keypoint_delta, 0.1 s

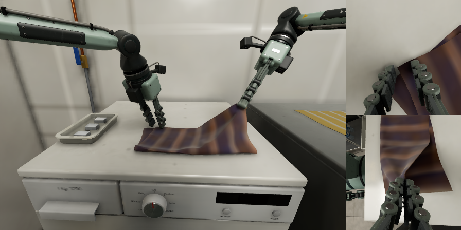R 195 116 408, -51 82 -27, 28 45 85, 2. L -54 195 458, 20 91 37, 89 -1 -46, 27. Camera 223, 0 35 94, 100 0 0

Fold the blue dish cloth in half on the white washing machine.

R500500500501502504499498496 L502500500500495515497497506
